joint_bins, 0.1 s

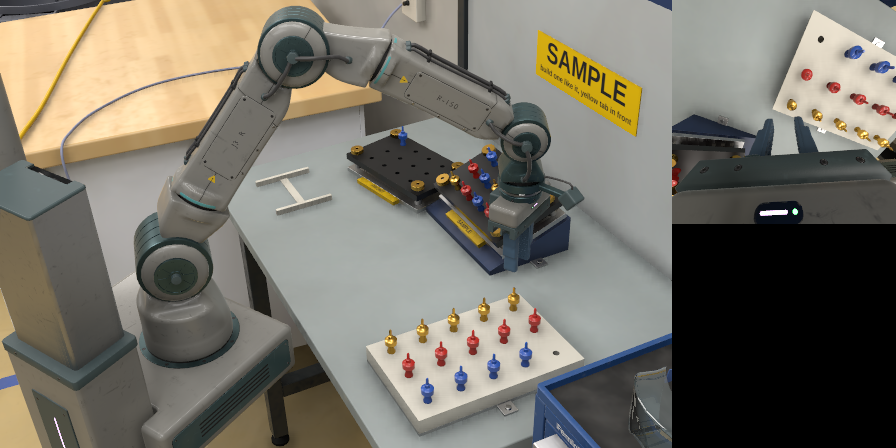R joints 40 30 -15 92 9 59 34, 401 -415 924, 0 1 -100, -100 3 0, 29. Torso joints 435. Base. Camera -667 -939 1782, 64 53 -55, 60 -80 -7

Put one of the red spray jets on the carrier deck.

135 133 127 125 130 127 121 66 128 128 128 128
